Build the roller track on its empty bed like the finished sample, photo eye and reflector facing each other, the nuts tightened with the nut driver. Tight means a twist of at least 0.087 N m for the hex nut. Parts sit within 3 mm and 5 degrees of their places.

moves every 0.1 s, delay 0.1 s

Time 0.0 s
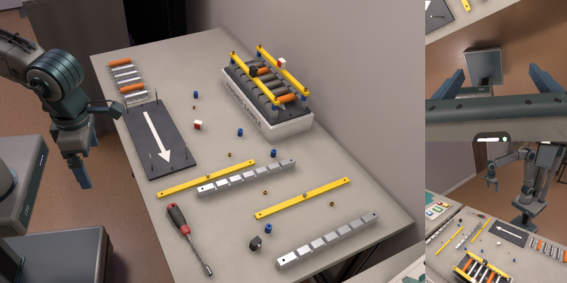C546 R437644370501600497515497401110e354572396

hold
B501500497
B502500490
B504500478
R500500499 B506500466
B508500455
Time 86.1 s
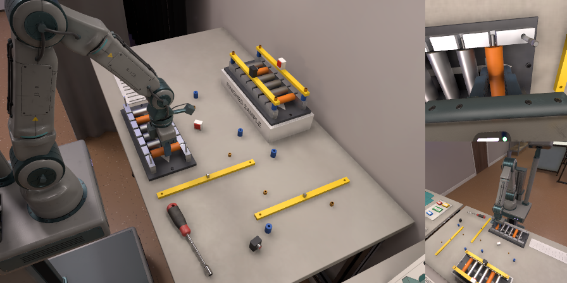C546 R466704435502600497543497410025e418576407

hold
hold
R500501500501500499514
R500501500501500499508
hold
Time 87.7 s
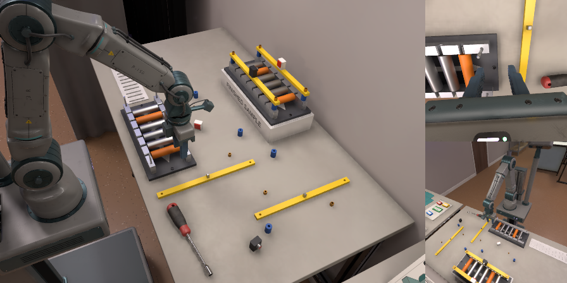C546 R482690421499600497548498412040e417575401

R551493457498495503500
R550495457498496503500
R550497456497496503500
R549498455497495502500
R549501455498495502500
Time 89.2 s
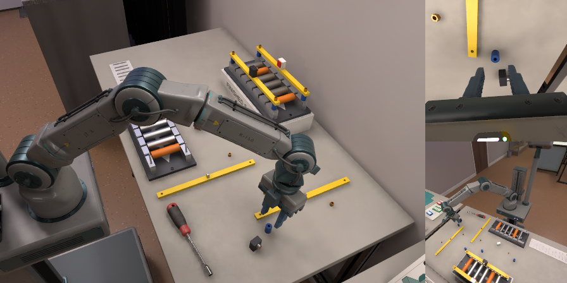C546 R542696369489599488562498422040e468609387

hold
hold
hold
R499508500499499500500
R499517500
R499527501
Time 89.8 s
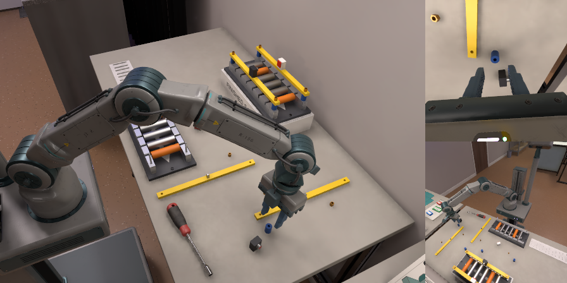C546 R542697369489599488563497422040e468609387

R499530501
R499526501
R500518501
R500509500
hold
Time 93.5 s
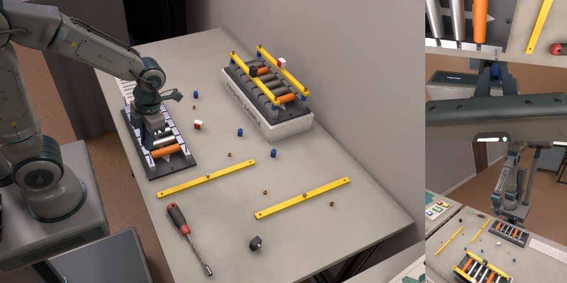C546 R456681419489599487562497422017e399571394

R504519499
R504521499500500501500
R502516499
hold
R499504500
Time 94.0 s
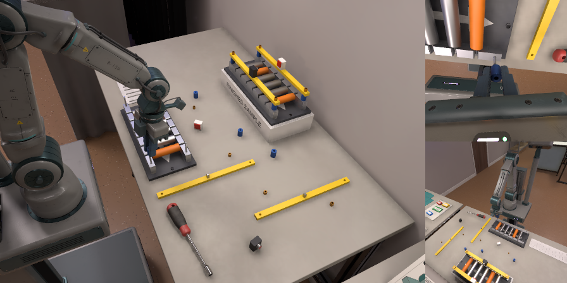C546 R457688419488599487562497422017e405572397

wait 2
R499500499
R499496499
hold
R500497500
hold
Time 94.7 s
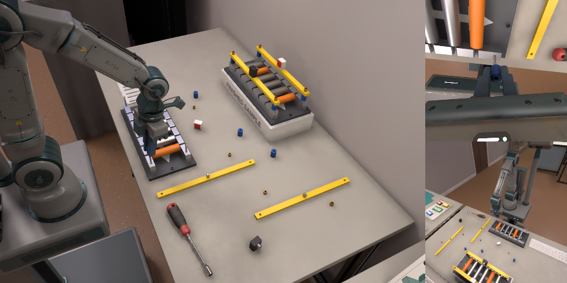C546 R457687419489599488562497422017e404572397

hold
R498502500
R498505501
R498505501500500499500
hold
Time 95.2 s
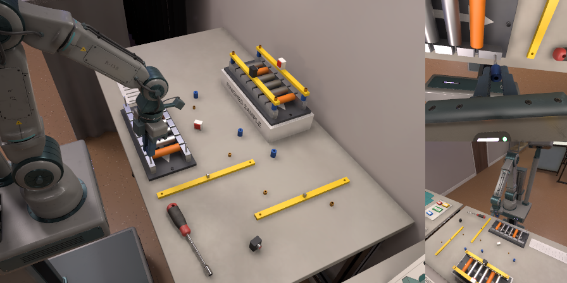C546 R456688419488599487562497422017e404572397

hold
hold
R500506500
R500513499
R500520499
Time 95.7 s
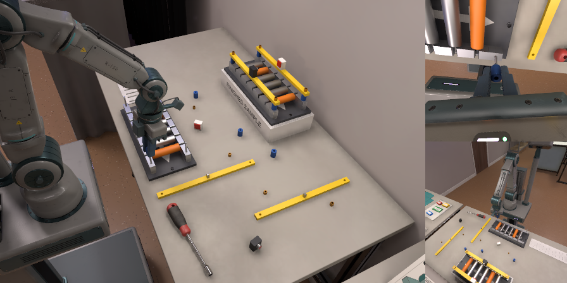C546 R456689419490599488562497422017e404572397

R500522499
R500518500
R500512499
R500506499
hold
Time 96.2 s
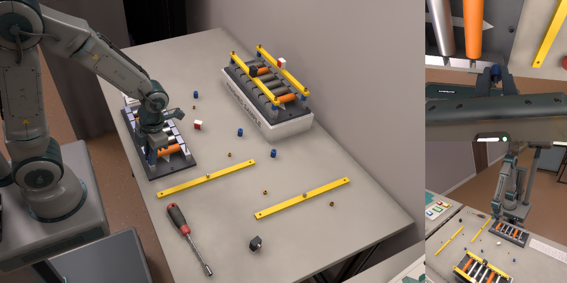C546 R456698419489599487562497422017e411573400

hold
hold
R500500499500500500515
R500500499500500500511
hold
hold
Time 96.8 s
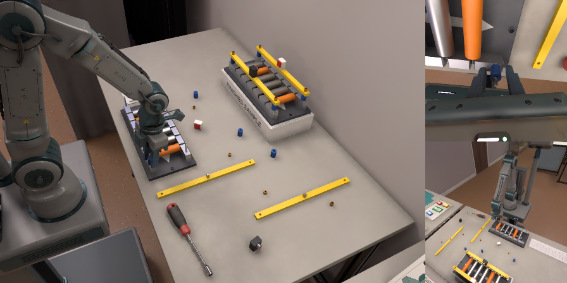C546 R456699419489599488562497422030e412573400

hold
hold
R500488501
R502476501
R510466502501499500500
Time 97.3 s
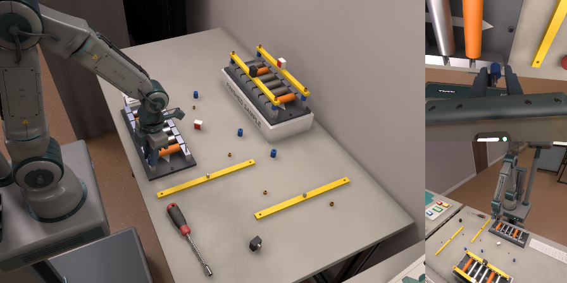C546 R456696419489599488562497422028e411573400

R523465504501498499512
R542472508501496499500
R556482511502495498500
R564492512502495498500
R565496513502495497500
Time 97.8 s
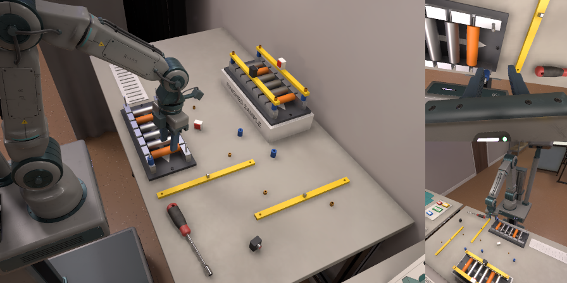C546 R475682423492599490567498426040e411573399

R565499513502494497500
R567502512503494497500
R568505511503494497500
R568507512503495496500
R567509513503495497500
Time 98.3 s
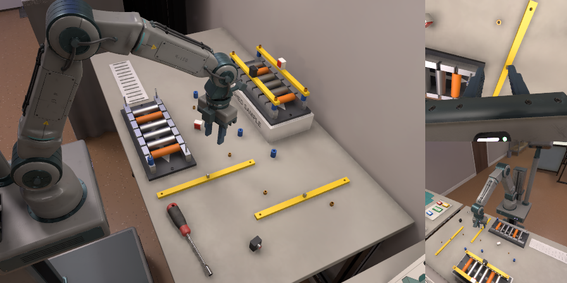C546 R508683429497600493574498432040e434582406

R567510513503495497500
R567512511502495497500
R565513511502495497500
R561516511502496497500
R554520509502497498500
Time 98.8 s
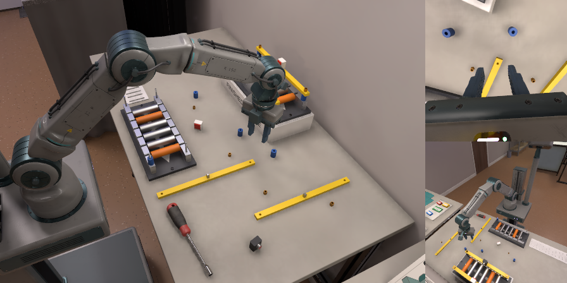C546 R541688436501600497579497439040e459602411

R536523506
R518523504501499499500
R506515502
hold
hold
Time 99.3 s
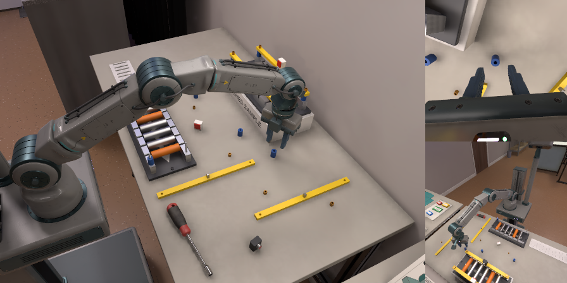C546 R554697438503600499581497441040e472619413

hold
R499507501
R498516501
R498526501
R498528501
R498525500
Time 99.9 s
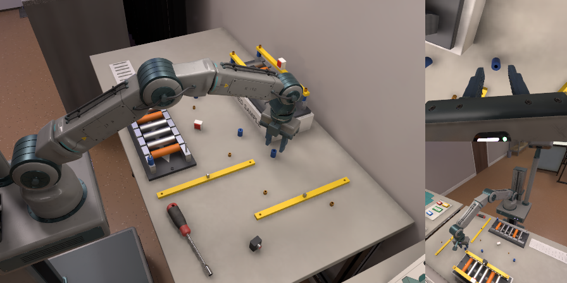C546 R554703439503600499581497441040e472621413

R499517500
R500509500
hold
R500500500500500499500
R500499500500500499460
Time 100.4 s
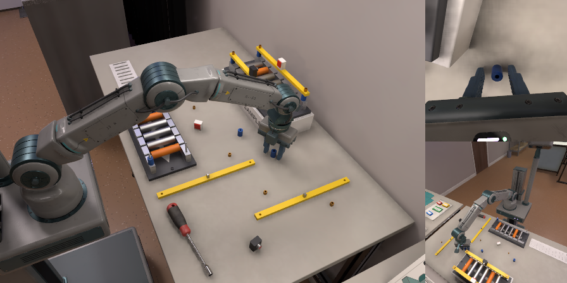C546 R553711439503600499581497441040e474623414

hold
hold
hold
R500500500
hold
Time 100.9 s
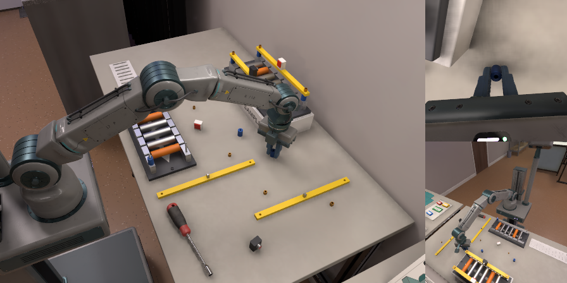C546 R553710439504600499581496441017e473622414

hold
R497491500
R492480499
R478468498
R464463497
R452462497
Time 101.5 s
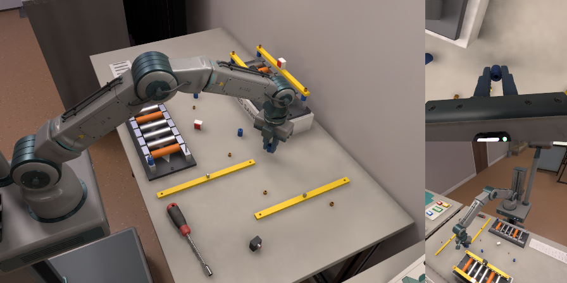C546 R548702438504600499580496441017e469616413

R446465496
R441469495
R439473494
R438476494
R438479495
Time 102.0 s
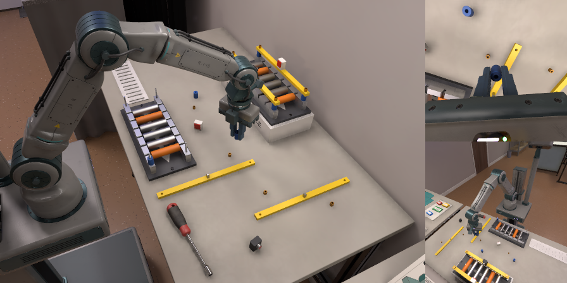C546 R519686435505600499581496441017e446590408

R437482495
R438486495
R442491495
R449496496
R466506497
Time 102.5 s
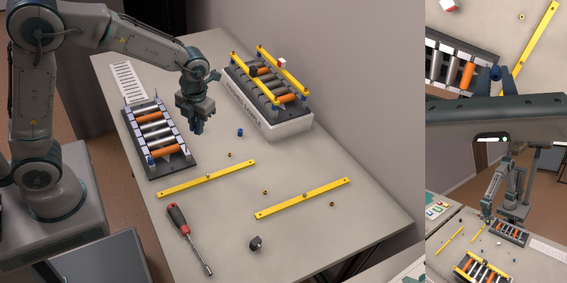C546 R489678433504600499581496441017e420576402

R484513498500500501500
R496512500
hold
hold
hold
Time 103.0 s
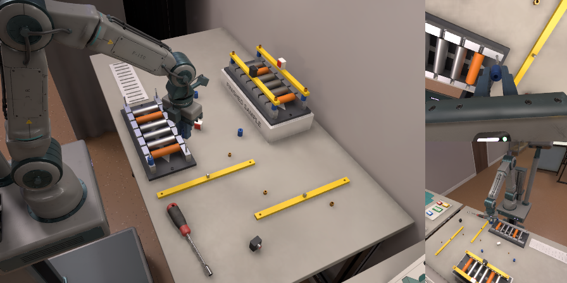C546 R482682432503600499581497441017e415574400

R502508499
R503516499
R503518499
R502513500
R500507500
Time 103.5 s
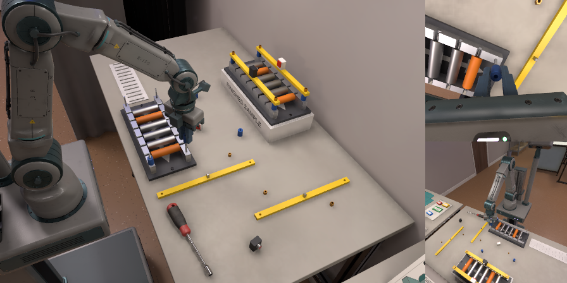C546 R483688432503600499581497441017e418575401

hold
hold
R500498500
R500494500
R500494499
hold
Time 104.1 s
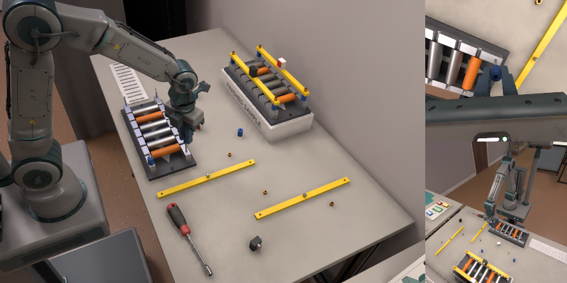C546 R483687432503600499581497441017e419575402

R500499500
hold
R500500500
R499504500
R499508500
R499506500
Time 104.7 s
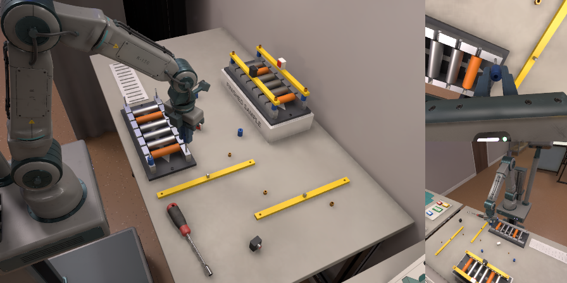C546 R483687432503600499581497441017e418575401

hold
hold
R500507500
R500514500
R499520500
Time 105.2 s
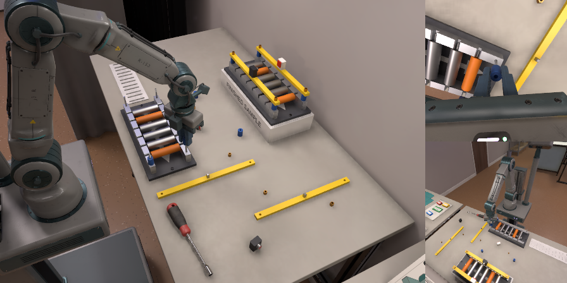C546 R483690432503600499581497441017e419575402

R499521500
R499518500
R500513500
R500506500
R500502500
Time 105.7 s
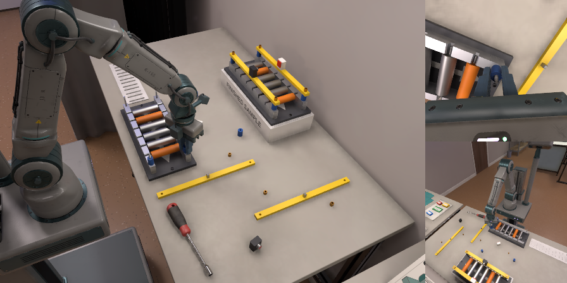C546 R482699432503600499581497441017e425578404

hold
hold
R500500500500500501515
R500500500500500501511
hold
hold
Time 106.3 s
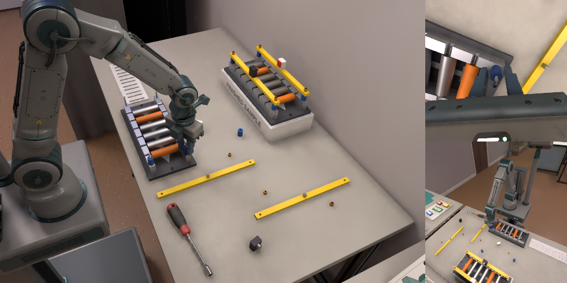C546 R482699432503600499581497441028e425578404

hold
hold
R500490500
R502478501
R510464506500502499500
R520459513500504500512
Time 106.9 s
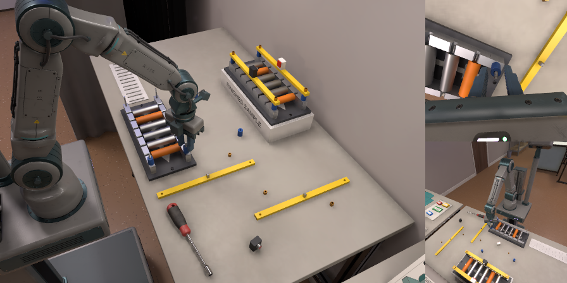C546 R483693432503600499580497441028e423577403

R534465523500506500500
R544479531500508500500
R551494535500509500500
R552504536500509500500
R552513535500509500500
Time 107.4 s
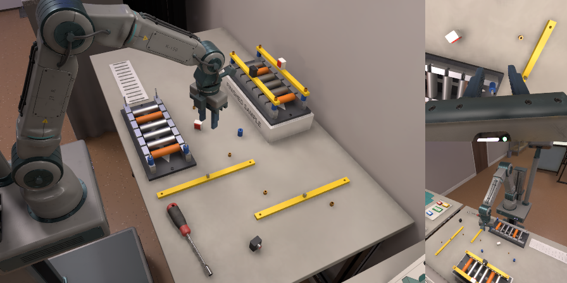C546 R503681446503600499572497431040e430581408

R550519534500509500500
R547524532500508500500
R541526528500506499500
R527526519
R513522509501501499500
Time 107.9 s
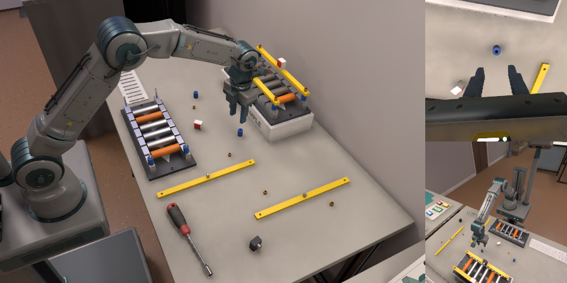C546 R526692462502600498563497422040e452599421

R504513502
hold
hold
hold
R500508498
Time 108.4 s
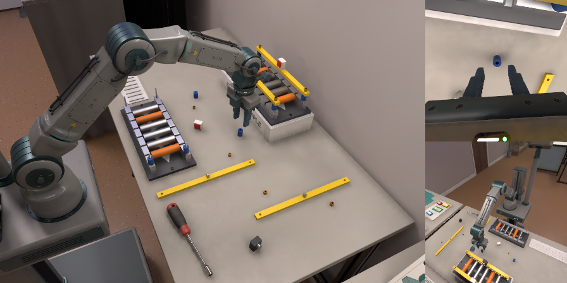C546 R528696463503600498562497422040e456604424

R500517498
R501528498
R501531498
R500528498
R500518499
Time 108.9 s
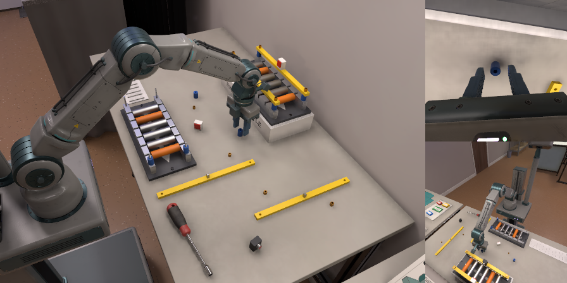C546 R528707462503600498562497422040e458607424

R500509500
hold
hold
R500500500500500500460
hold
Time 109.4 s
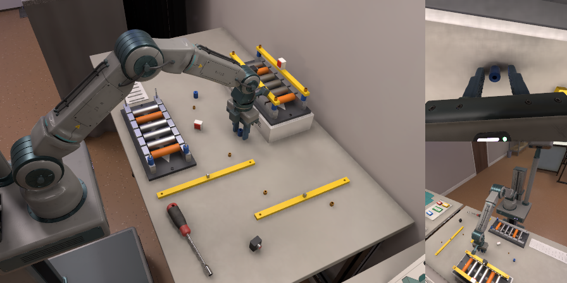C546 R528711462503600498562497422040e460609425

hold
hold
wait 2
R493491503
R484482508
R468472516
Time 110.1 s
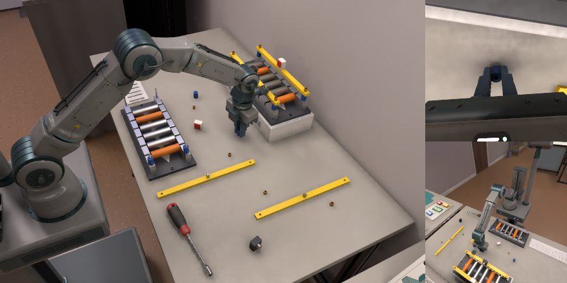C546 R526709463503600499562497422016e459608425

R455469523
R446468528
R442470529
R441472529
R440473529
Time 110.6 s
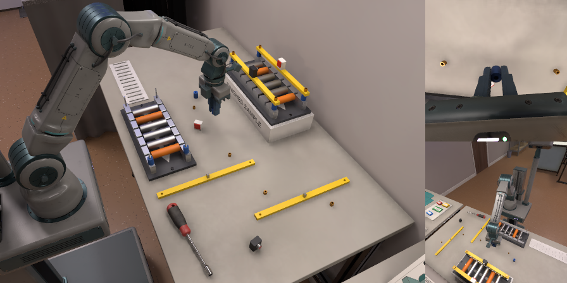C546 R502694475503600499562497422016e442594426

R440475530
R439477530
R438477530
R438478530
R440483530
